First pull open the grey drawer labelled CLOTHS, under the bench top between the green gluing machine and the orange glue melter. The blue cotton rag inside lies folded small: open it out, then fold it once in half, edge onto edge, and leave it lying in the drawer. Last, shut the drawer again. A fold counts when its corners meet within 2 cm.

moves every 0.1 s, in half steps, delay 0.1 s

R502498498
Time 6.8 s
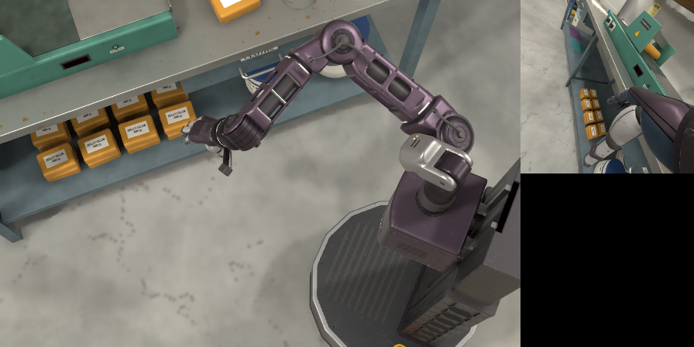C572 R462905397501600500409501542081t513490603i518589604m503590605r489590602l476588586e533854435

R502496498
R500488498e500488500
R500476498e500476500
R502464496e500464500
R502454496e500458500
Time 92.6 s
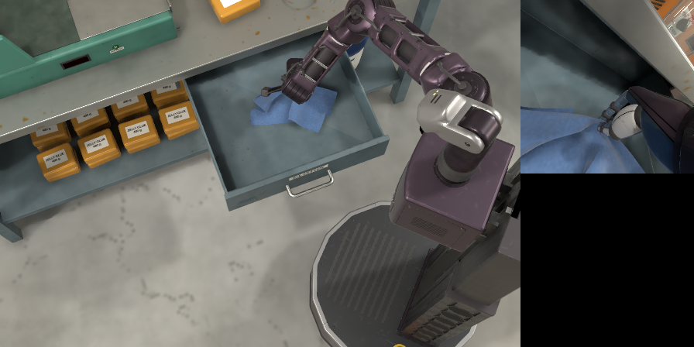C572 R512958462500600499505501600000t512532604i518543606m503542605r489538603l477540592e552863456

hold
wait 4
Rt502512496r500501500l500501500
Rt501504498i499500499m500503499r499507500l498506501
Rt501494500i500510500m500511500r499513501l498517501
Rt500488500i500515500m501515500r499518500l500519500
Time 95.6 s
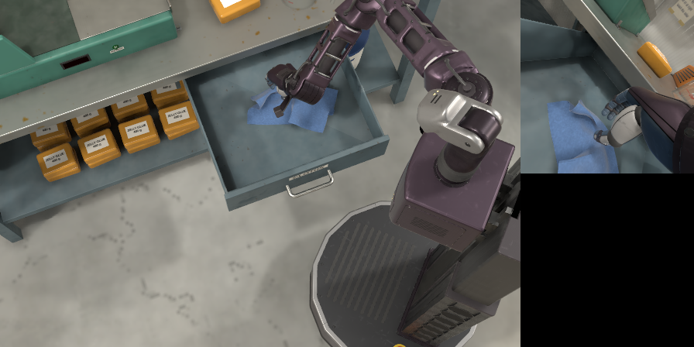C572 R502940447501600499440501580027t512520605i518559605m504559605r489559602l477561592e556852461

R485486479500476500500e508502504
Re508502504
hold
R500498498500500502500
hold
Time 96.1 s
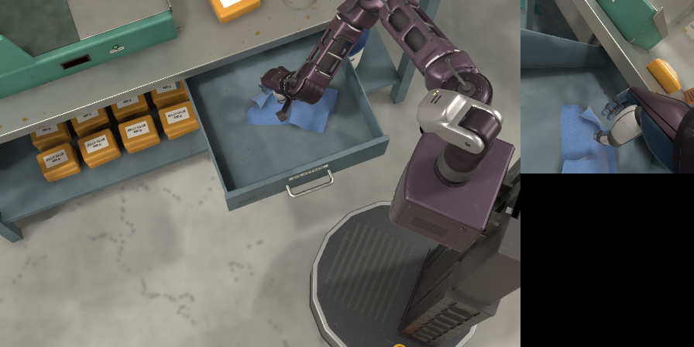C572 R500938443501600499429501571027t512520605i518559605m504559605r489559602l477561591e557853462

hold
hold
R486514503500508500500t500489500i500511500m500511500r500511500l500511500
R470528507500516500500
R459544512500524500500
R457552514500526500500
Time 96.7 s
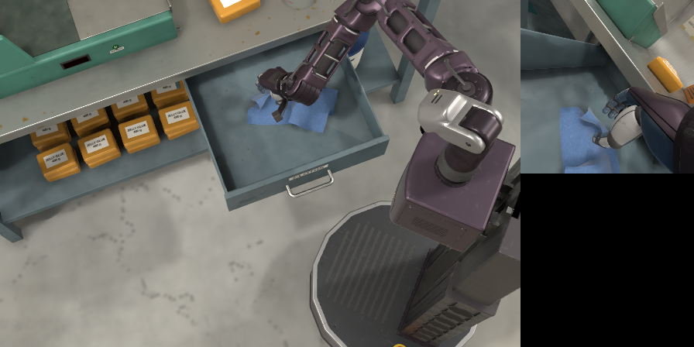C572 R497941444500600499433501574041t512513605i518566606m504567605r489567602l476569592e555855460

R470556507500518500500e464538464
R488552501
R498540496
R502526498
R502514498
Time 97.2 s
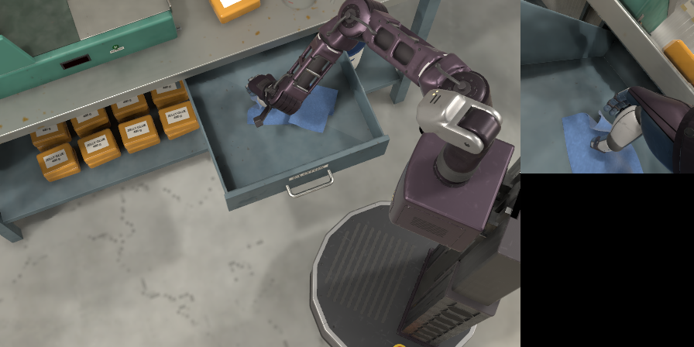C572 R491953446501600499442501582048t512509605i518570605m504570605r489570602l477572592e548864452

hold
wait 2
Rt500505500i500495500m500495500r500495500l500494500
hold
Rt500505500i500495500r500495500l500494500
Rt500505500i500495500m500495500r500495500l500494500
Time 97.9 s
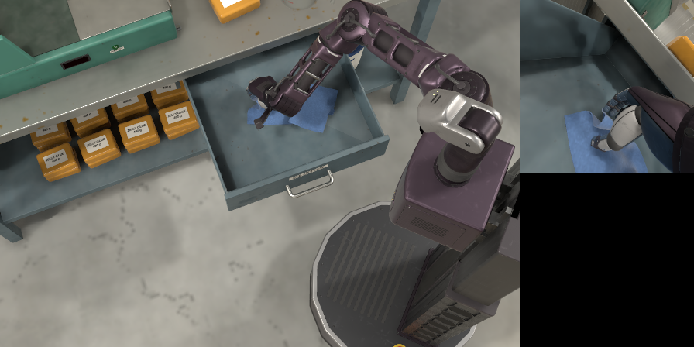C572 R491955446500600499442501582045t512511605i518568606m504568605r489568602l477569592e548865452

Ri500495500m500495500r500495500l500494500
Rt500505500i500494500r500495500l500494500
Rt500505500i500494500m500495500r500495500l500495500
Rt500505500i500494500m500495500r500496500l500495500
Rt500505500i500494500r500496500l500495500
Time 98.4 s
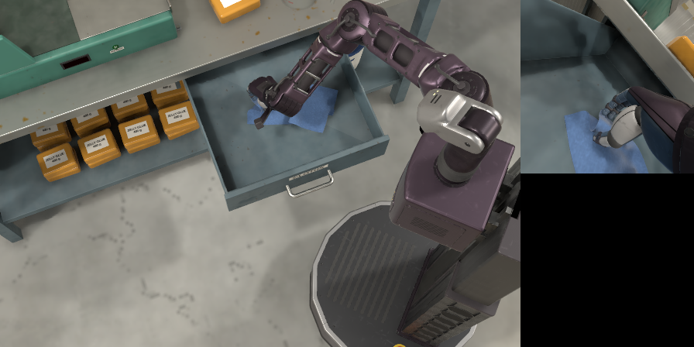C572 R491955446500600499442501582029t512518605i518559606m504561605r489560602l476559592e548865452

Rt500506500i500494500m500495500r500496500l501495500
Rt500506500i500494500m500495500r500496500l501495500
Rt500506499i500494499r500496500l500495500
Rt500506500i500494500m500495500r500496500l500495500
Rt500506500i500494500m500495500r500496500l500495500
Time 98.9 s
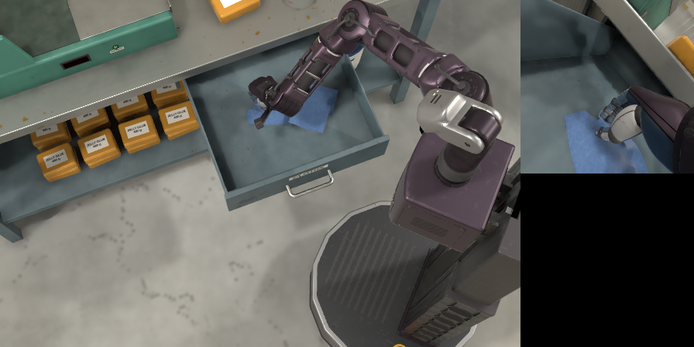C572 R491955446500600499442501582013t513526605i518550606m504553605r489554602l477551592e548865452

Rr500496500l500495500
Rt500506500i500494499m500495500r500496500l500495500
Rt500506500i500494499m500495500r500496500l500495500
Rt500507500m500495500r500495500l500495500
Rt500509499i499494498m500494500r500495500
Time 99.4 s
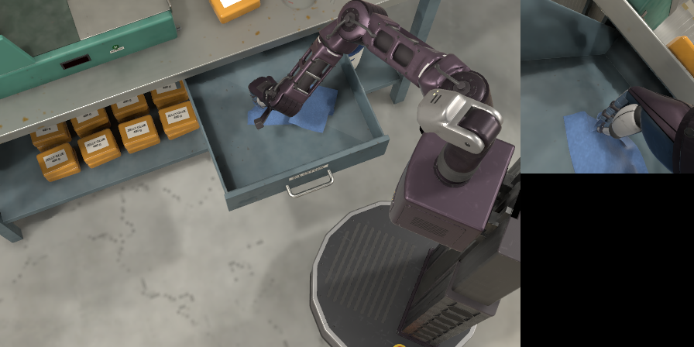C572 R491955446500600499442501582002t513531605i518545606m504547605r489548602l476545592e548865452

Rt500505498i499494498m500494499r500495500
Ri499497499m500492499r500495500l501499500
Rt501513497i499495499m500496498r500495500
Rt502522494i499492497m500496497
Rt503529490i499489495m500496496
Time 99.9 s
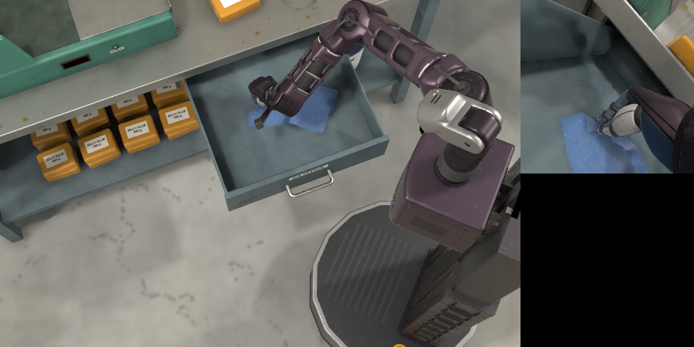C572 R491955446500600499442501582001t512529606i518543606m504542607r489540602l477540592e548865452

Rt503529489i499487495m500493496
R500494496
R502482490500504500500
R503466484500506500500
R505452478500508500500i495489495
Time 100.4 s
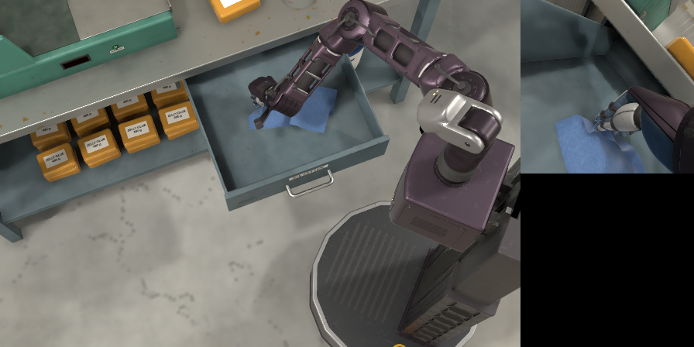C572 R491954445500600499443501582000t513534606i522542606m502544607r489538602l477540592e548865452

R505444474500512500500e492468508
R504442468500514500500
R504444462500518500500
R506448458500522498500e478478491
R508456456500524498500e469472486
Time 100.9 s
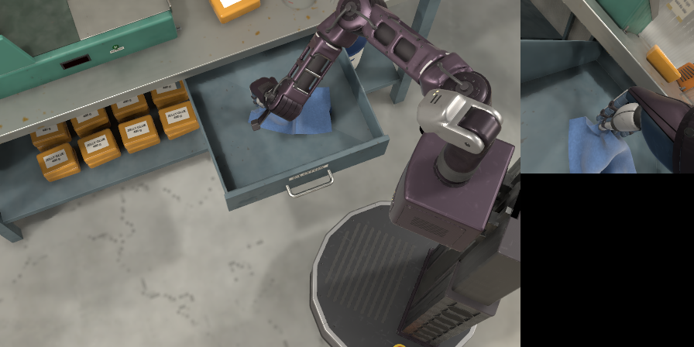C572 R492941439500600499452501588000t512536606i521543606m502545607r489538602l477540592e547858454

R506466462500520500500e461462480
R505478474502514500500e465462482
Re479476489
R502496496
hold
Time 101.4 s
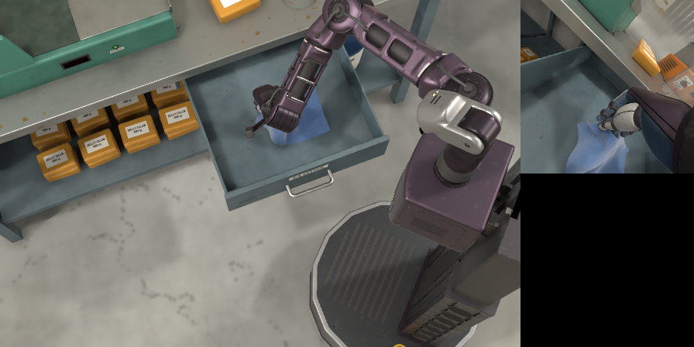C572 R494934432500600500465500594000t512536606i521543606m502545607r489538602l477540592e539851450

hold
R500498498
hold
hold
hold
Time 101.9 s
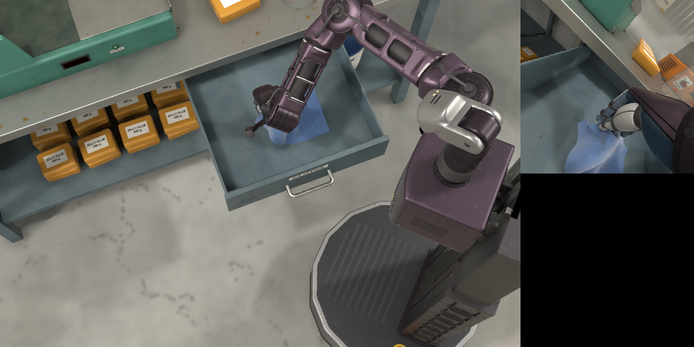C572 R494934432500600499465501594000t512536606i521543606m502545607r489538602l477540592e539850450

hold
hold
hold
hold
hold
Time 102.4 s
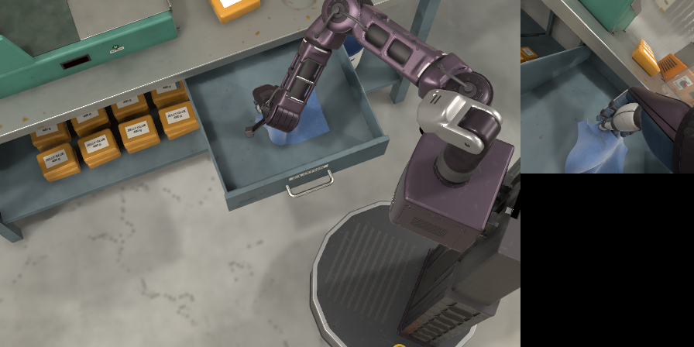C572 R494934432500600499465501594000t512536606i521543606m502545607r489538602l477540592e539850450

hold
hold
hold
R500498492492498496500e498490500
R501500486484496493500e500482504
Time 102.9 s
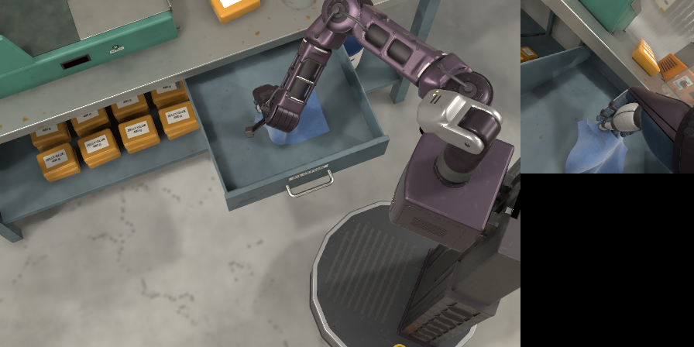C572 R494934432500600499465501594000t512536606i521543606m502545607r489538602l477540592e539851450

R501500480475494487500e506488508
R501500476469492486500e511490511
R501498474467490484500e515494513
R501498474465490484500e513496511
R501500472465490484500
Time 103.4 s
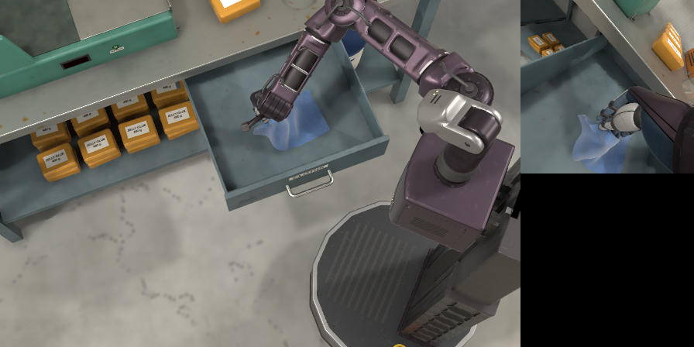C572 R494934426513596476461527588000t512536605i522543606m502545607r489538602l477540592e541848452

R499500472465490486500
R499502472465492484500
R499500474467492486500
R501500480473492487500
R501500488480494491500
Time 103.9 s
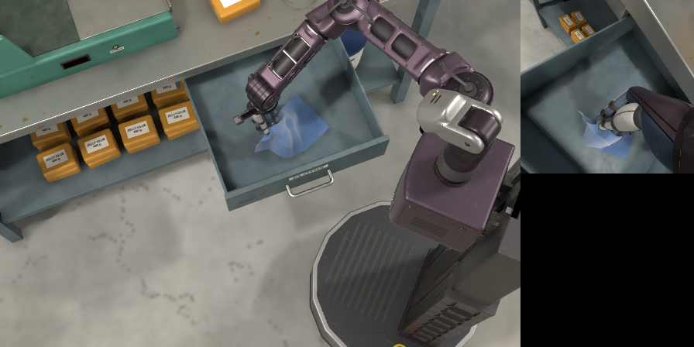C572 R495934419527584453460554574000t512536605i522543606m502545607r489538602l477540592e542849453

R500500492
hold
hold
R502498498
hold
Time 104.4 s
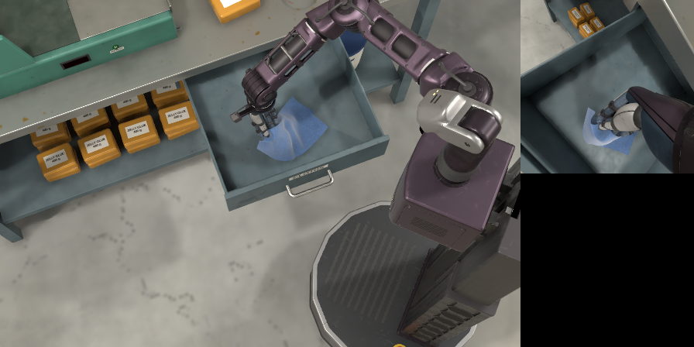C572 R495934417532578447461562568000t512536605i522543606m502545607r489538602l477540592e543851453

hold
hold
hold
hold
hold
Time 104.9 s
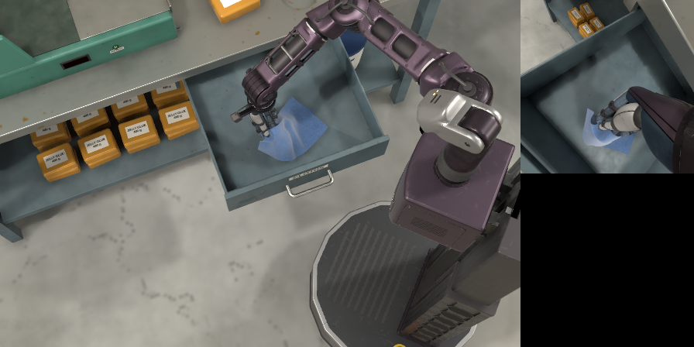C572 R495934417532578447461562568000t512536605i522543606m502545607r489538602l477540592e543851453

hold
hold
hold
R490510500502498502500
R478524503504496502500
R466536508506494504500
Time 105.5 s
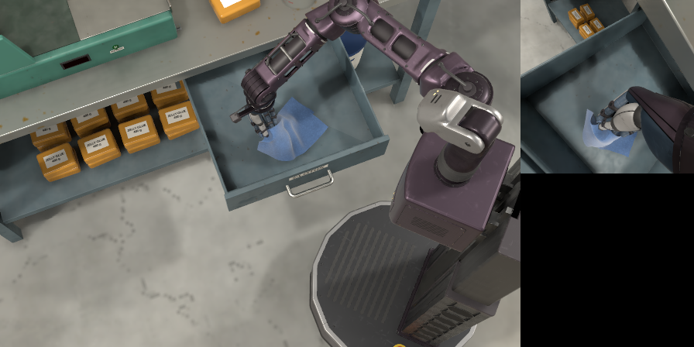C572 R494935418532579447460562568000t512536605i522543606m502545607r489538602l477540592e542851452

R456542510508492506500
R451542514510490509500
R449538517515488511500e468522460
R449528519521488515500
R451520522527488519500
